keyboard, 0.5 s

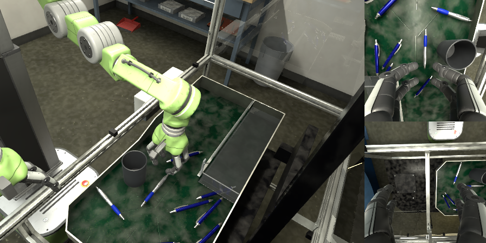R -250 485 226, 0 100 0, 54 0 84, 126, tips 18 -74 147, 18 74 147, -18 74 147, -18 -74 147. L 22 636 465, -6 100 4, -84 -7 54, 28, tips 18 22 147, 18 -22 147, -18 -22 146, -18 21 146. Camera 1593, 8 71 70, 99 -11 0

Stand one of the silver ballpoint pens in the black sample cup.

L> d2 f21 w5 x1
